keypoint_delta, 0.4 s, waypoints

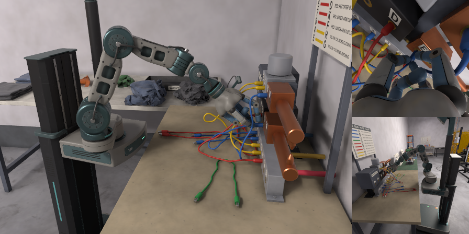R 259 438 992, 71 69 -12, -17 0 -99, 1, tips 0 -13 158, 28 0 157, 0 7 156, 23 0 98. Base. Camera 601, -1 38 93, 100 2 0

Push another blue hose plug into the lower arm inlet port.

R500501501499499496501499504t500508497i500500500m500490494r500500501 B500500500
